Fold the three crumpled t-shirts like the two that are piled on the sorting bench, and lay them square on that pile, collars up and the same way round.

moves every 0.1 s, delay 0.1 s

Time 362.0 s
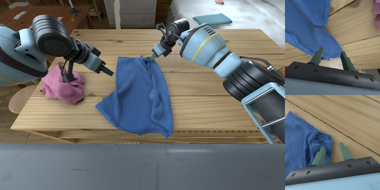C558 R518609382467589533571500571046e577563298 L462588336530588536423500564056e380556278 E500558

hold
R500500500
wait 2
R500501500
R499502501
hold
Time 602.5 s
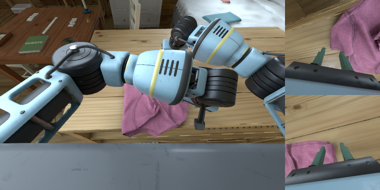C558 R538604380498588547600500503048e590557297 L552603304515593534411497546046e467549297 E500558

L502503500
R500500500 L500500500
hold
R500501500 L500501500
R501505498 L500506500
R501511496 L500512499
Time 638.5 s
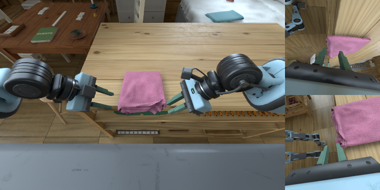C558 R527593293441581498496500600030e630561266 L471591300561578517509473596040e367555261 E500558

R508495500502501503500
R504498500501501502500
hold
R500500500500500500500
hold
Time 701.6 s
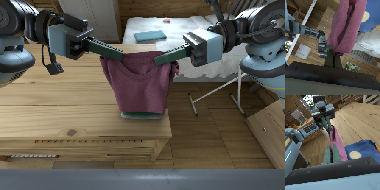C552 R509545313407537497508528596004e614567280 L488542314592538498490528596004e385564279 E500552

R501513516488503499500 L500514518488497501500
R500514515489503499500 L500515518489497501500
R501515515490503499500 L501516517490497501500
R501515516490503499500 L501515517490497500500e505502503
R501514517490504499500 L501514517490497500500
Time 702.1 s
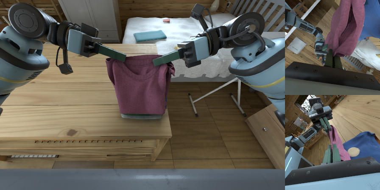C552 R509552322407537495514547587004e611569281 L488550324592538496485546587004e388566281 E500552

R500514517490504499500 L501513517490497501500
R500513517490503499500 L501514517490497501500
R501512517490503500500 L500514517490497501500
R501512517490503500500 L499514517490496501500
R501513516489503499500 L500513517490496501500
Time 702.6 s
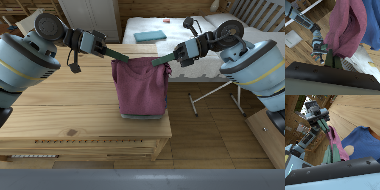C552 R510560331407537493519562576004e608571283 L489557333592538493480562576004e392568284 E500552

R500512516489503498500 L501513517489497501500
R500512516489503498500 L501513517489497501500
R499513516489504499500 L501514517489496501500
R499514516489504498500 L500515516489496501500
R500514516489504498500 L500516516489496502500
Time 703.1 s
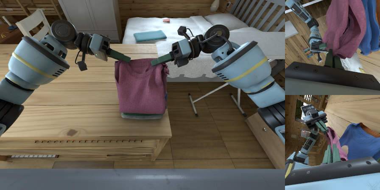C552 R509566340408537491525576560004e602571286 L489565342592538491474575560004e398569287 E500552

R501514516489504498500 L500516516489496502500
R501515516489504498500 L500516515489496502500
R500515515489504498500 L500516515489496502500
R501514514489504498500 L499516515489496502500
R501515514489503498500 L499517514488496501500
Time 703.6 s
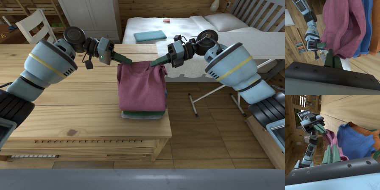C552 R510574348408539489531586542004e597571289 L489573351591539490468585542004e405569290 E500552

R501515514488503498500 L499516514488497501500
R501514513488503498500 L500516514488498502500
R501512513489503498500 L501515514490498502500
R500511511491502498500 L501513511491498502500
R499509508493501499500 L500510508493498501500
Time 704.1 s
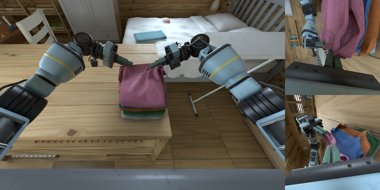C552 R510582355409539485535591521004e589569293 L489582358591539486464591522004e414568294 E500552

R500506505495501499500 L500507506495499501500
R500503503
hold
hold
hold
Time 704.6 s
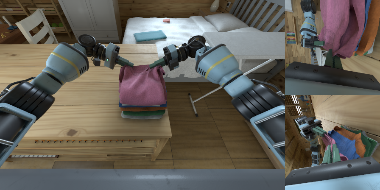C552 R510584357409539484537592516004e587569294 L489584360591539484463592516004e417567295 E500552

hold
R501500500
hold
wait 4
R500501501 L500501501499500500500
R500503502499499500500 L500502502
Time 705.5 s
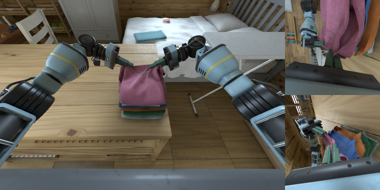C552 R510584357409539484537592516004e587569294 L489584360591539484463592516004e417567295 E500552

R500505504498498501500 L500503503498500500500
R500506505 L501504504
R501507505498499500500 L502505504498500500500
R502508504498498500500 L502505504
R501508504498498501500 L501506504498501500500
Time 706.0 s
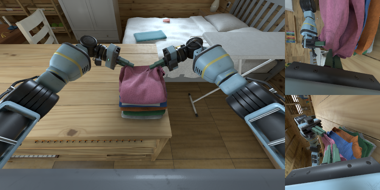C552 R510587359409537479535593514004e580567296 L489586362591539483463592513004e421566297 E500552

R500506503 L500506504
R500505503499499500500 L500505503499500500500
R500504502499499500500 L500503501499500500500
hold
hold
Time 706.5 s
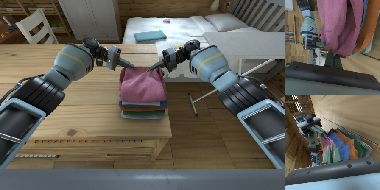C552 R510590360410536477534593513004e575565297 L490589363591538481464592511004e426564298 E500552

hold
hold
hold
R501500501
hold
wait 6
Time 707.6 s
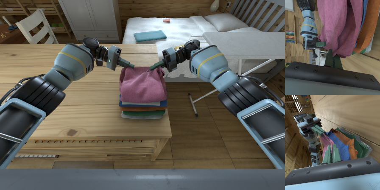C552 R511590361410536477534593513004e575565298 L490589363591538481464592511004e426564298 E500552

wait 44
R500501500 L500501501
R500502500 L500502500
R500503499 L501502499
R500504498 L500503499
hold
R500503500 L500502500
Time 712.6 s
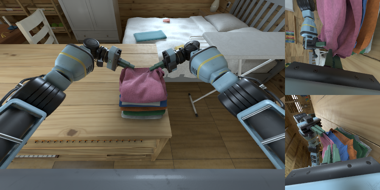C552 R511591360410536477534593513004e576566297 L490590363591538481464592511004e426565298 E500552

hold
R500501500
hold
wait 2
R499498500500500500515 L501498499500500499514
R499496500500500500517 L501496499500500499518
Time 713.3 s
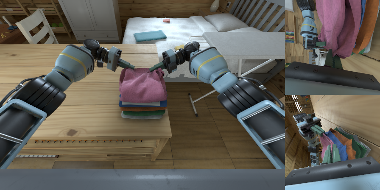C552 R511592360410536477534593513004e575566297 L490590363591538481464592511004e425565297 E500552

R498495499 L501495499
R498495499500500500511 L502495499500500500514
R498495499 L503495499
R499495500 L502495500
R499497500
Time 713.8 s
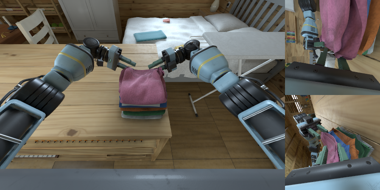C552 R510589360410536477534593513032e576566297 L491587362591537481464593511032e424565297 E500552

hold
hold
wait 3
R499500499
hold
hold
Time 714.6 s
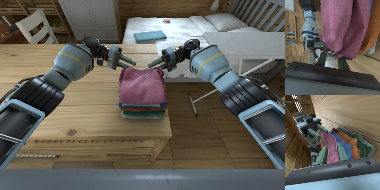C552 R509588359410536477534593513032e577566297 L491587362591537481464593511032e425565297 E500552

hold
R503500502500501500504 L497499501500499500500
R505500504500502500503 L495499503500498500506
R508500506500504500500 L491499505500496500500e491497499
R510500509500505500500 L489500507500496500500
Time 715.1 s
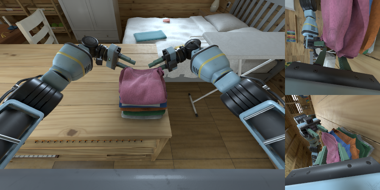C552 R511589361409536480534593512035e578566297 L489587364591537484464593510038e422565297 E500552

R513500510500506500500 L487500507500496500500
R515500509500505500500 L486500506500496500500
R517500507500503500504 L484499504500497500500
R517501505 L485499502500499500503
R517501504 L485500502
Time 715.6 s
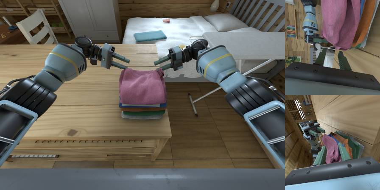C552 R519589365408536486535593509039e581565297 L481587366592537489464593508041e418565296 E500552

R517499504500500500497 L486500503500500500495
R518498503 L486500502
R518499503 L486499502
R518498502500502499500 L485497500500498502500
R516495500500504497500 L485496498500497503500
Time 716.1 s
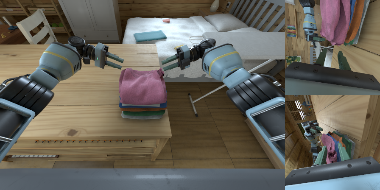C552 R529588367408536487535593509036e582562297 L474586367592538490463592508036e416563296 E500552

R515492496500504496500 L484494496500496503500
R511489494500504496503 L487490495500496503503
R509488494500504496500 L488490494500497503500
R508487494500504497500 L490489493500497503500
R507486494500503498500 L493488493500497503500e478496492
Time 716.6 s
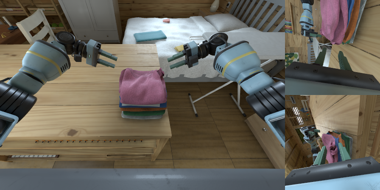C552 R535583364410543495543590506039e597564291 L467582365590544496457590505039e403564291 E500552

R506486493500503498500 L496487493500497502500
R504487494500503498500 L497489494500498502500
R504488495501502498500 L496489494501498501504
R503492495500501498504 L497493496500499501500
R501494496500501499500 L497495497500499501500
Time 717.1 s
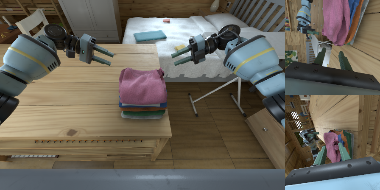C552 R537576361412547499547588504039e604563288 L464575361588547500453588504043e396562288 E500552

L499497499500500500497
L499499500500500500500
R500500500500500500504
R500500500500500500504
R500500500500500500497
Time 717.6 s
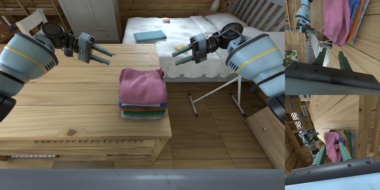C552 R537575361412547499547588504043e605563287 L464574361588547500453588503040e395562287 E500552

hold
R500500500
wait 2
R501499499502499500500 L499501499502501500500
R503499497504498499500 L498503498505502500505
R505498495506497499505 L496504496508503500500
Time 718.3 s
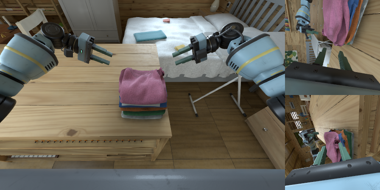C552 R538575360412547499547588507040e606563287 L464575361588547501453588507045e395562287 E500552

R507498494509496499504 L496505495510505500500
R509496493511495498500 L496506494513506500500
R510495492513494498500 L497507493515507500500
R509494492514493498500 L497508493516508500500
R508494491514493498504 L497508494516508500505
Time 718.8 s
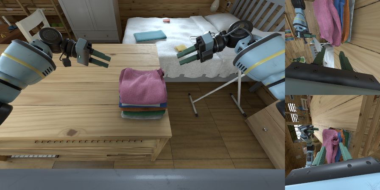C552 R542573356413550501548582530044e611563284 L462578357588547502455583534045e391566283 E500552

R508493490514494498500 L498508494516508500500
R508494489514494498500 L498508494516508500500
R508494488514493498500 L498508494516508500500e494505493
R508494489513493498503 L498508495517507500500
R507493489514493498500 L499508496516507500500
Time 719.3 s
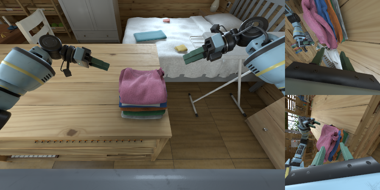C552 R547569350415553504546569556051e618563278 L460583354589546504462568563050e388570280 E500552

R507494488515493498500 L500507496516508499505
R507494487515492497500 L502508495516508500500
R507493487515492497504 L503508495516508500500
R505492487515492497500 L504508496516508500500
R505493487514492497500e510495490 L505507496516508500500
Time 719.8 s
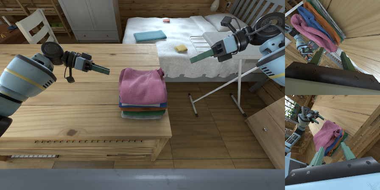C552 R550565344417555508539547579055e623562273 L461587352590544504474545585055e388574277 E500552

R505494486514492497500 L506508496516508500500
R505494486515491497504 L506508496516508500500
R504494485515491496500 L506509495516508500500
R503492485515492496500 L506506496516507499500
R503493486513493497500 L505506497513506499500
